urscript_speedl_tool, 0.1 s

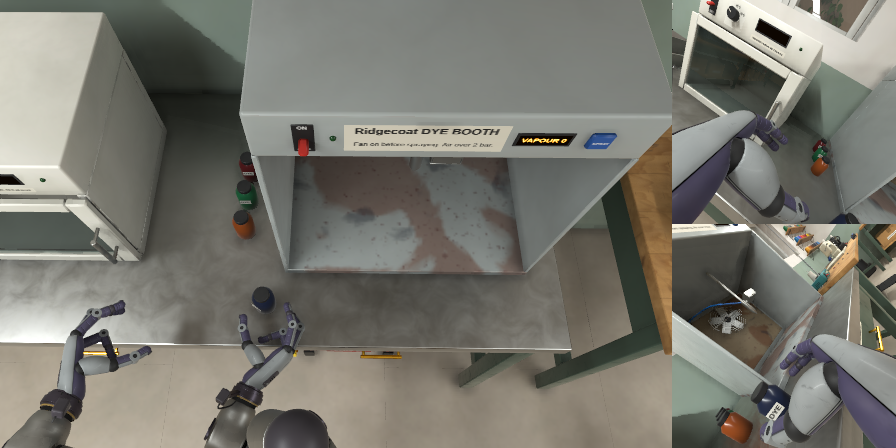R -159 1066 281, -23 5 97, 97 1 23, 80, tips 16 3 137, 27 100 138, 6 100 138, -11 31 88. L -396 942 221, 72 42 56, 61 1 -79, 85, tips 16 0 137, 27 -102 138, 5 -102 138, -11 -31 88. Camera 1123, -1 91 42, 100 1 0

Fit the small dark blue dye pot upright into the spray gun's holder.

speedl(in_tool([-0.009, -0.010, 0.088, 0.00, 0.00, 0.00]), a=5) # right
rq_move(63) # right
set_thumb([0.000, 0.000, 0.000]) # right
set_index([0.000, 0.000, 0.000]) # right
set_middle([0.000, 0.000, 0.000]) # right
set_ring([0.000, 0.000, 0.000]) # right
speedl(in_tool([0.000, 0.000, 0.000, 0.00, 0.00, 0.00]), a=5) # left
rq_move(49) # left
set_thumb([0.000, 0.000, 0.000]) # left
set_index([0.000, 0.000, 0.000]) # left
set_middle([0.000, 0.000, 0.000]) # left
set_ring([0.000, 0.000, 0.000]) # left
